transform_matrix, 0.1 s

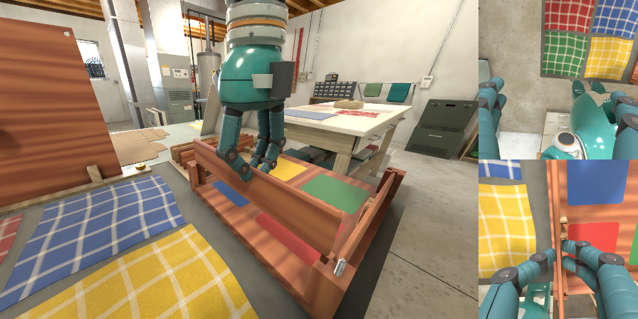R 317 -211 148, 2 -2 -100, -3 -100 2, 2, tips 0 -9 145, 12 10 146, -12 10 146. L 333 286 526, 0 0 -100, 0 -100 0, 126, tips 0 75 145, 12 -74 147, -12 -74 147. Base. Head -42 25. Camera 176 -62 259, 67 -61 -42, -67 -74 0
right matrix: 0.999 -0.034 0.020 0.317 -0.034 -0.999 -0.018 -0.211 0.021 0.017 -1.000 0.148; gripper: 0.002; thumb: 0.000 -0.009 0.145; index: 0.012 0.010 0.146; middle: -0.012 0.010 0.146
left matrix: 1.000 -0.002 -0.002 0.333 -0.002 -1.000 0.002 0.286 -0.002 -0.002 -1.000 0.526; gripper: 0.126; thumb: 0.000 0.075 0.145; index: 0.012 -0.074 0.147; middle: -0.012 -0.074 0.147
base: 0.000 0.000 0.000
head: -0.731 0.435

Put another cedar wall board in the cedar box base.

right matrix: 0.999 -0.034 0.021 0.316 -0.033 -0.999 -0.030 -0.211 0.022 0.029 -0.999 0.144; gripper: 0.000; thumb: 0.000 0.012 0.133; index: 0.012 -0.009 0.137; middle: -0.012 -0.008 0.138
left matrix: 1.000 -0.002 -0.002 0.333 -0.002 -1.000 0.002 0.286 -0.002 -0.002 -1.000 0.525
